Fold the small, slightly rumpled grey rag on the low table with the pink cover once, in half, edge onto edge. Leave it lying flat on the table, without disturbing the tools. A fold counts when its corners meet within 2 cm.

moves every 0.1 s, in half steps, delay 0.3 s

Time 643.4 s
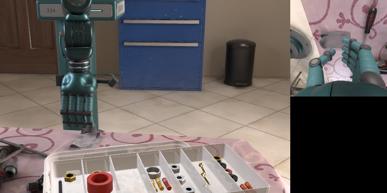C518 R451601493499600498491498400017t500481644i535517647m512517646r488517647l465517647

R505506494500478500500
R503508493500480500500
R502510494500482500500
R504514495500482500500
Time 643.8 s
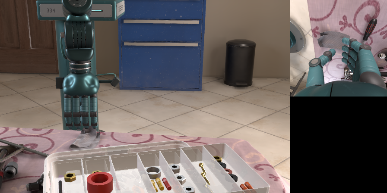C518 R452601491500600498510498401017t500481644i535517647m512517646r488517647l465517647

R504516495498484499500
R504518495500484500500
R502520494500486500500
R504520495500490500500
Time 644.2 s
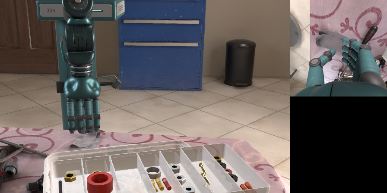C518 R453604490500600498524498403017t500481644i535517647m512517646r488517647l465517647

R501518498500492500500
R501510498
hold
hold
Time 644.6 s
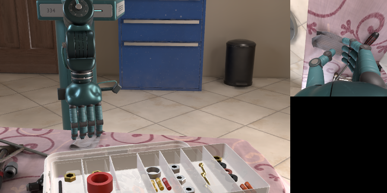C518 R453608489500600499533499406017t500481644i535517647m512517646r488517647l465517647

hold
R500512500
R500522500
R500526500
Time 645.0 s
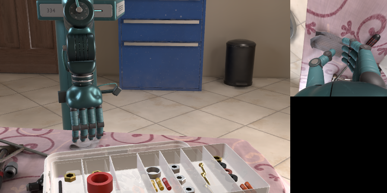C518 R453609489500600498534498406017t500481644i535517647m512517646r488517647l465517647

R500520500
R500516500
R500512500
R500508500
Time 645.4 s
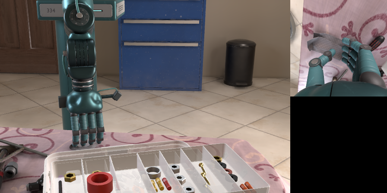C518 R454613489500600498534498406017t500481644i535517647m512517646r488517647l465517647

R500506500t500499500
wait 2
R500506500504500501500
R500506500507500501500r500500499
R500506500504500501500l500501500
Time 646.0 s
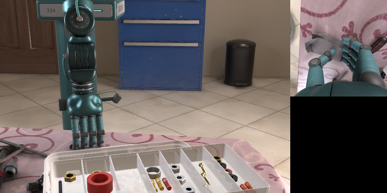C518 R453615489500600499534499406017t500481644i535517647m512517646r488517647l465517647

Rt500499501
hold
Rm500501501r500501501l500502501
Rt500501500i500498500m500500501r500500501l500500501
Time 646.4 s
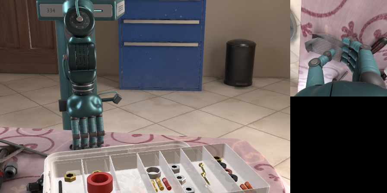C518 R454615489499600501534502406017t500481644i535517647m512516646r488517646l465516646

R500506500t500505500i500495500m500496500r500496500l500496500
R501508498m500495500r500496500
R501508496t500505500i500495500r500496500l500496500
R501508496t500501500i500495500m500496500r500496500l500496500
R501508496i500495500m500496500r500496500l500496500
R501508496t500499500i500495500m500496500r500496500l500496500
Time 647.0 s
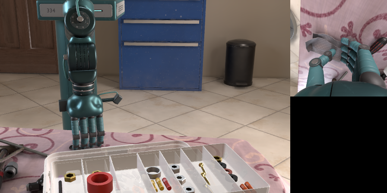C518 R454615488499600502534502406013t500483644i535513647m512513646r488514646l465513646

R503508497i500494500m500496501r500496501l500496501
Ri500494500m500496501r500496501l500496501
Ri500494500m500495500r500495500l500495500
Rm500495500r500495500l500495500
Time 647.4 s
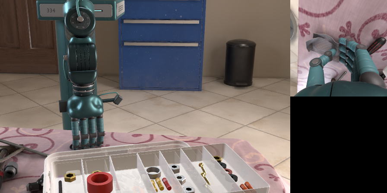C518 R454615487499600502534502406008t500482645i535507647m512508646r488509646l465508646

Rm500495500r500495500l500495500
R499508504504500501500t500508497i500496498m500497499r500497499l500498499
R500506503509500502500t500519492i500492496m500494497r500494497l500494497
R500504500510500503500t500528486i500489494m500491495r500491495l500491495
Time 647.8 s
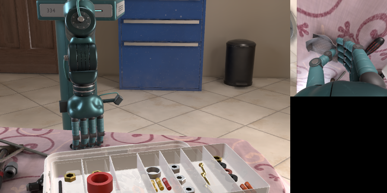C518 R454615487499600502534502406003t500482644i535501647m512503647r488504647l465503647

R500504500510500503500t500525486m500491495
R501502498510500503500m500490495r500491495l500494497
R501502498510500503500t500522487m500489495r500490495
Ri500499500
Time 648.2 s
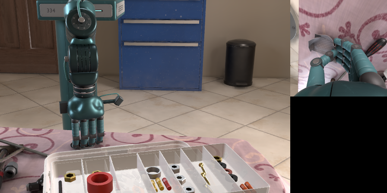C518 R454615487497600507534508406000t500489642i535492643m512501646r488501646l465495643

R500502500502500501500
hold
hold
R499500502503500500500t500520489i500502501m500490496r500491496l500502501
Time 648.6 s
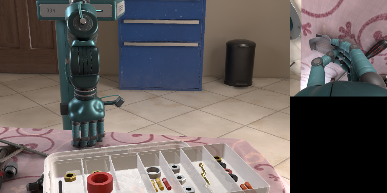C518 R454615487496599513534514407000t500491642i535489641m512502646r488502646l465491641

R498500506506500502500t500509495i500512503m500500498r500500498l500511503
R498500506t500494501i500525505m500513500r500513501l500518504
R498498506t500486503i500528505m500516501r500517501l500522504
R496496505502500501500t500483503m500518501r500518501
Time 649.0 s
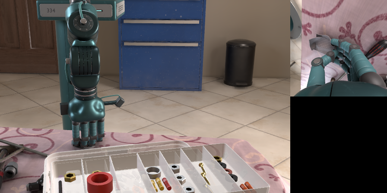C518 R454615487495599514534514407000t500491642i535489641m512502646r488502646l465491641

R496494505t500487502i500512501m500515501r500515501l500514502
R499490504498500499500t500493501i500506500m500512500r500512500l500509501
R499482504493500497500m500507500r500505500
R499474507490500497500m500499500r500499500
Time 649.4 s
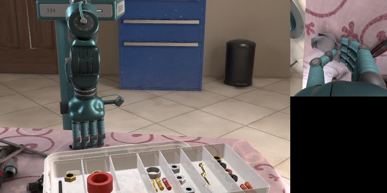C518 R454614488494598516534517407019t500481644i535517647m512518646r488518646l465514646

R499470507490500497500m500496500r500496500
R500470510490500497500r500496500
R500468510488500496500m500497500
R500466510488500496500
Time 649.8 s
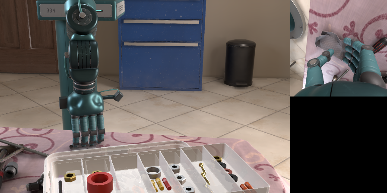C518 R453611489496599512534512407031t500477644i535521647m512526646r488525646l465521647

R498466512490500497500
R501478508494500498500
hold
R500500500
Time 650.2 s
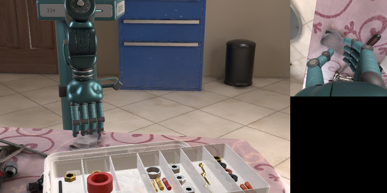C518 R453604491499600503534503406027t500477644i535521647m512521646r488522646l465521647

hold
R500500500500502500500t500502500i500498500m500499500r500499500l500498500
R510502500498514499500t500501500i500499500m500501500r500501500l500499500
R520504501500526497500t500506498i500498499m500499500r500498500l500497499
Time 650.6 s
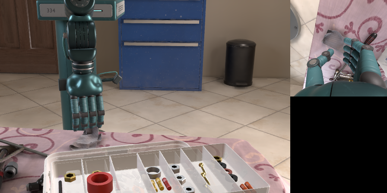C518 R453601492500600500534500406026t500477644i535521647m512521646r488521646l465521647

R524506502500532497500t500501500i500499500r500499500l500498500
R523508500498530499500i500501500m500500501r500499500l500499500
R520510501498524499500t500506499i500498500m500498500r500498500l500497500
R516512500498522499500t500500501i500499500m500499500r500499500l500499500
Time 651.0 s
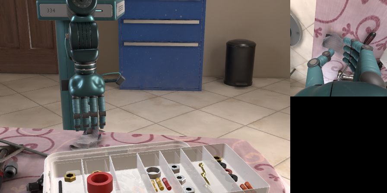C518 R456602492501600500522500402024t500479644i535520646m512521646r488521646l465519646

R513514500500520500500t500501500
R512516502500516500500t500506498i500497499m500496499r500497499l500497499
R509520502500514500500t500499500i500499500m500498500r500499500l500501500
R506520499500512500500l500501500
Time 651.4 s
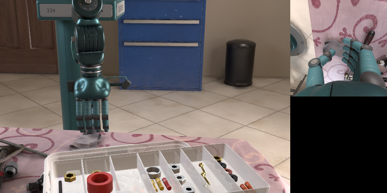C518 R460604492501600499503499400021t500481644i535519646m512520647r488519646l465517646

R503512500r500500501
Rt500498501
R500500500
hold
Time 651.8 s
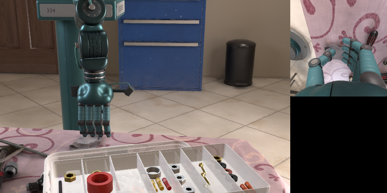C518 R462608492501600499493499400019t500481644i535518646m512518646r488518646l465517646

R500502500
R500514500
R500524500
R499528502
R498524499
R498518499
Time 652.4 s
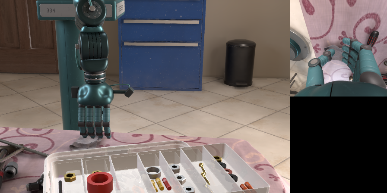C518 R462610492501600499493499400020t500480644i535518646m512518646r488518647l465518646

R500514500
hold
hold
hold
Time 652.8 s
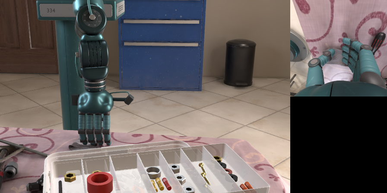C518 R462614492501600499493499400020t500480644i535518646m512518646r488518647l465518646

R500506500t500497500i500503500m500503500r500503500l500503500
R500506497t500493500i500506500m500506500r500506500l500508500
R499506494t500488500i500509501m500509500r500511500l500513501
Rt500486500i500508500m500508500r500512500l500513501
R500504497t500487500r500511500l500512501
R499506494t500488501r500508500
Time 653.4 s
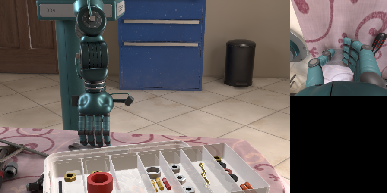C518 R462615492501600499493499400026t500477644i535522646m512521647r488521646l465521646

R499506494i500501500l500508501
R498506496501500498500t500497500m500499500r500502500l500504500
R498506496t500505500i500498500m500498500r500497500l500498500
Rt500512498i500496499m500495499r500494499l500496500
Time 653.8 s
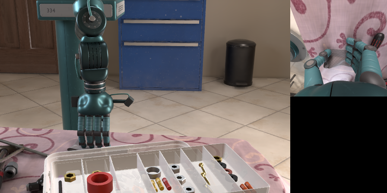C518 R462615490501600499493499400044t500468644i535528646m512528647r488531646l465529646

Rt500518496i500494499m500494499r500493499l500494500
Rt500514497
R500504503t500508499r500496500
R500500500500500500500t500501500i500498500m500498500
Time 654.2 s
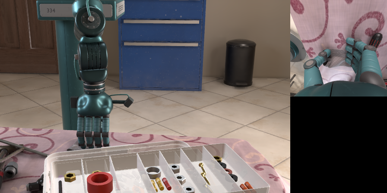C518 R462615490501600499493499400037t500472643i535526646m512525646r488529646l465527646

R500496500t500497502i500501501m500501501r500500501l500499501
R500490503t500491503i500505501m500506501r500504501l500504501
R500478503t500487503i500508501m500509501r500506501l500507501
R500468500t500488501i500508500m500508500
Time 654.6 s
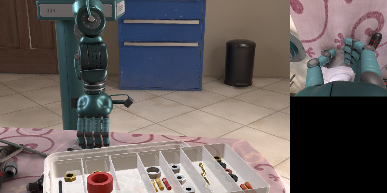C518 R462615489501600499493499400024t500481641i535522645m512521646r488524646l465524646

R493458499t500491501i500505500
R483448502502500501500r500502500
R472452506
R460462511502500501500
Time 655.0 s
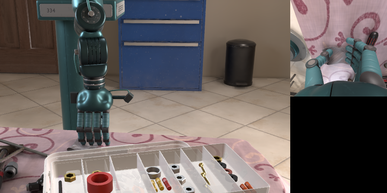C518 R462611490501600499493499400039t500472644i535529647m512529647r488529647l465529647

R442474517t500499500
R433482523502500501500
R453492516
hold
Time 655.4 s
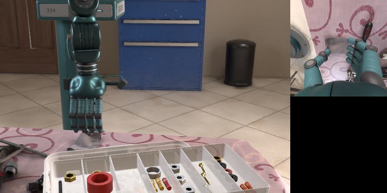C518 R454600492500600499493499400046t500467644i535531646m512531646r488531647l465531647

hold
hold
R503506490t500502500i500499500m500499500r500499500l500498500
R508514478503500500500t500505500i500495500m500495500r500495500l500495500
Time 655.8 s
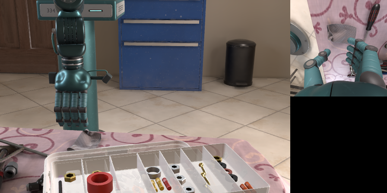C518 R446598494500600500493500400046t500467644i535531646m512531646r488531647l465531647

R510520478t500508500i500492500m500492500r500492500l500492500
R508522481t500511500i500490500m500490500r500489500l500490500
R504524488t500512500i500489500m500489500r500489500l500489500
R502526494502500501500i500493500l500493500
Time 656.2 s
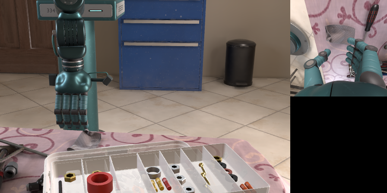C518 R447600491500600501493501400041t500469644i535528646m512528646r488528647l465528647

R503532500t500508498i500497499m500497499r500497499l500497499
R502536504t500501500i500499500m500499500r500499500l500499500
R501534506t500503500i500497500m500497500r500496500l500496500
R499532504t500505499i500499500m500499500r500498500l500498500
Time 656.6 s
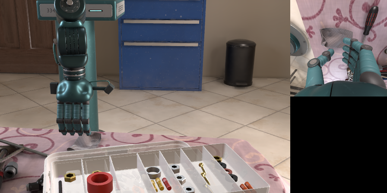C518 R448606489500600502493502400020t500479644i535518646m512517647r488517647l465517647

R499526504498500499500t500516494i500494498m500494498r500494498l500494498
R499520504t500501500i500498500m500498500r500498500l500499500
R500512503t500502500r500499500l500499500
Rt500505499i500498500m500498500r500497500l500497500
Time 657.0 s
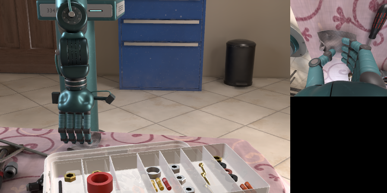C518 R448612490500600502493502400015t500482644i535516646m512516646r488515646l465515647

Rt500509496i500497499m500497499r500496499l500495498
Rt500507498i500498500l500496499
Rt500503499m500499500r500499500
Rt500498502i500500501m500500501l500500501
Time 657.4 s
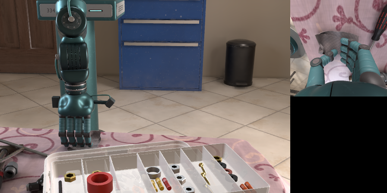C518 R448615490500600501493501400004t500489642i535512645m512512645r488511645l465512646

Rt500496502r500501501
Rt500496502i500501501m500501501l500501501
Rt500496502
Rr500501501
Rt500497501
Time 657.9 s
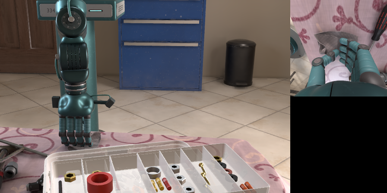C518 R448615490500600501493501400000t500492642i535511645m512510645r488509645l465509646

hold
Rm500501501
R502504504t500492502i500506502m500506502r500507502l500506501
R501504508t500480503i500519502m500519502r500518502l500518502
R501504508t500470501i500525501m500528501r500524501l500523501
R501506508t500470501i500523501m500524501r500528501l500526500
R501506508t500472498i500525499m500525499r500527499l500522498
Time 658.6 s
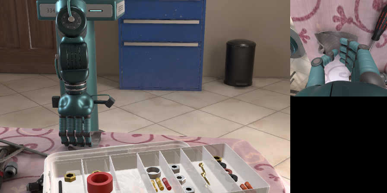C518 R448615491500600501493501400007t500487644i535513646m512512646r488511646l465513647

R501506508t500477498i500522499m500521499r500523499l500519498
R499506507t500481497i500518498m500517498r500518498l500508499
R499504507t500494499i500512499m500511499r500512499l500500501
R499504507500500500500t500503500r500506499
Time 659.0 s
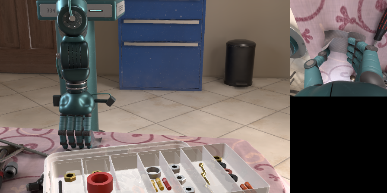C518 R449614492500600501493501400061t500459645i535538646m512539646r488539646l465540647

R501504508t500506501i500502500m500501500r500502500l500496500
R501504511i500495501m500494501r500494501
R500504510i500491501m500491501r500491501l500494500
R500504510i500490501m500490501r500491501
